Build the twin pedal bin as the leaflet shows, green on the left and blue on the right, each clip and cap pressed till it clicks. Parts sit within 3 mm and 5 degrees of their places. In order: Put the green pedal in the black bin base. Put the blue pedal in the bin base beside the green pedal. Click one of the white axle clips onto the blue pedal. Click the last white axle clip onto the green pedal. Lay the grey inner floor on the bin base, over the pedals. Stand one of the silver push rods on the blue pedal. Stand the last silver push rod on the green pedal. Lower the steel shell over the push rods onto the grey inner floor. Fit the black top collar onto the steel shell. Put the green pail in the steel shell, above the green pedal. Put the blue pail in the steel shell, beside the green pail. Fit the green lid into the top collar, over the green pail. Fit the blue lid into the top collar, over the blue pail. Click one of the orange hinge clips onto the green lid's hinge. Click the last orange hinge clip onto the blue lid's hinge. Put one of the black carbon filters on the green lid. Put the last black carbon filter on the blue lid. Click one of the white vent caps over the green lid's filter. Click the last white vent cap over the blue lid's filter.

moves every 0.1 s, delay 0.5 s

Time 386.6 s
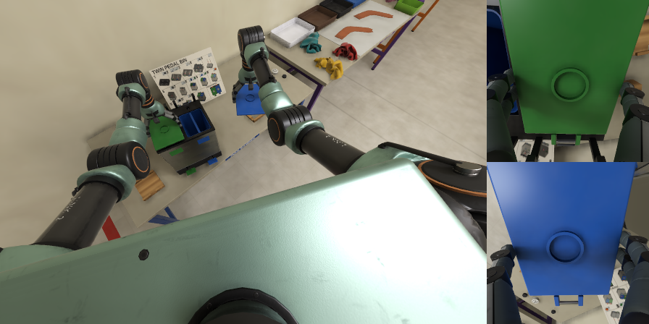C566 R507637392501600500400501492126t500424645i512569646m488568646e532592316 L409656361503600493412499453126t500575645i512431646m488431646e427591287

hold
hold
hold
L501499497
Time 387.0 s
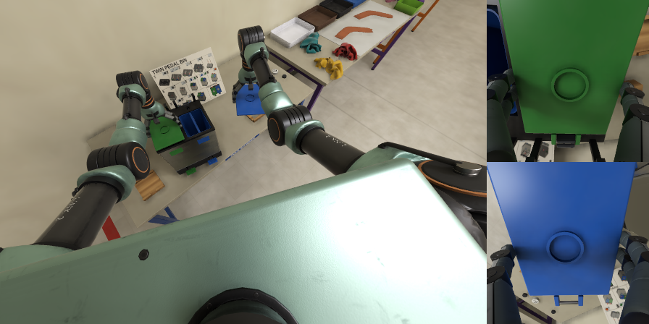C566 R507637392501600500400501492126t500424645i512569646m488568646e532592316 L409657361503600494412500453126t500575645i512430646m488430646e427591287

L501500497
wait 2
L501501497t500491503i500509502m500507502
Lt500501500i500500501m500501500
L501500497t500501500i500498500m500499500
Lt500502499i500497500m500497500
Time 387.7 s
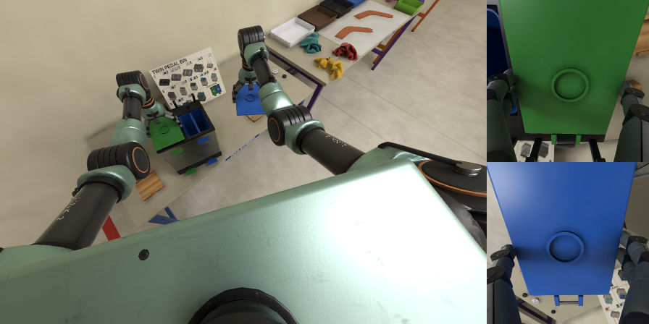C566 R507637392501600500400501492126t500424645i512569646m488568646e532592316 L409657361503600494412500453126t500575645i512431646m488430646e427591287

L501500497499500501500t500503498i500496500m500496500
Lt500507496i500491497m500489497
Lt500507496i500490495m500487494
Lt500503498m500487494
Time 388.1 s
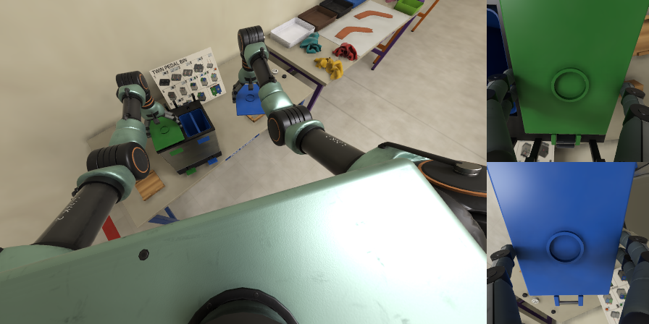C566 R507637392501600500400501492126t500424645i512569646m488568646e532592316 L409657361504600494412500453126t500577645i512429646m488430646e426591287

Li500496497m500493496
Li500499499m500500499
Lm500503501
Lm500503502
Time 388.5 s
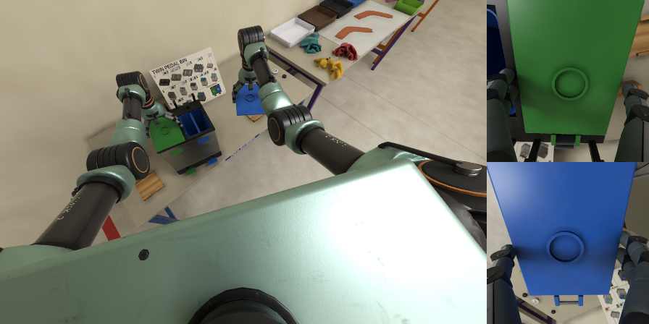C566 R507637392501600500400501492126t500424645i512569646m488568646e532592316 L409657361503600493412500453126t500582642i512423645m488423644e427591287

L501498498
hold
hold
hold
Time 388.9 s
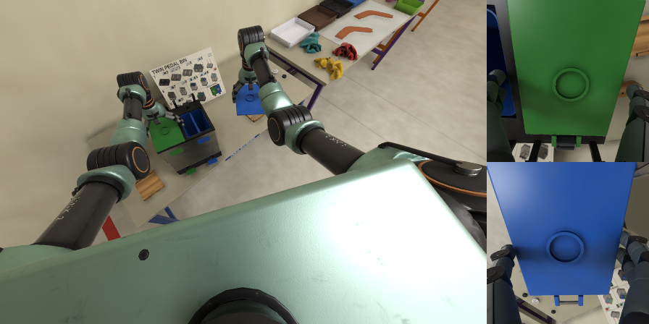C566 R507637392501600500400501492126t500424645i512569646m488568646e532592316 L409657360503600493412499453126t500584641i512417641m488416640e427591287

Ri500485503m500484503
L501499498
L501500498
L502501498
hold
L502500498
L502500498
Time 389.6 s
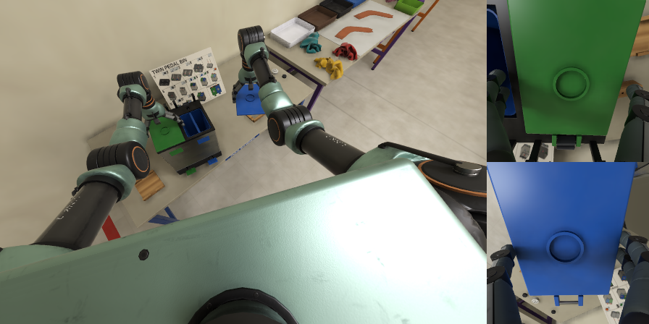C566 R507637392501600500400501492126t500424645i512569646m488568646e532592316 L409657361503600493412499453126t500583641i512417641m488417642e427591287

L501501498
L501500498
hold
hold
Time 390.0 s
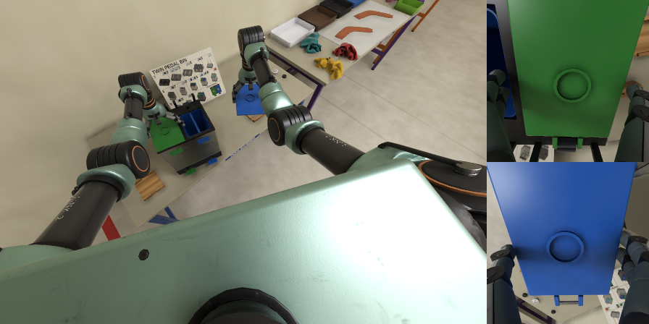C566 R507637392501600500400501492126t500424645i512569646m488568646e532592316 L410658361503600493412499453126t500583641i512417641m488417642e427590287

hold
hold
hold
L502498498
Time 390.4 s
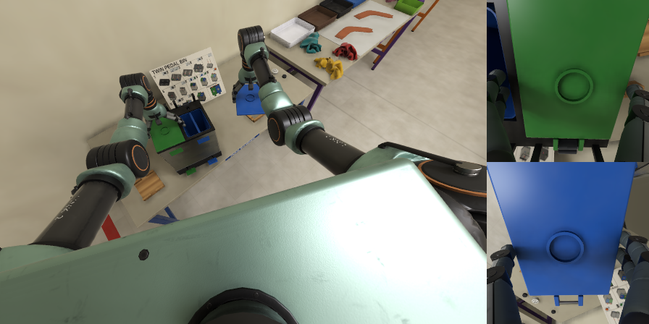C566 R507637392501600500400501492126t500424645i512569646m488568646e532592316 L410659361503600493412499453126t500583641i512417641m488417642e427590288

hold
L503498499
L503498499
L504498499
hold
L502499498
hold
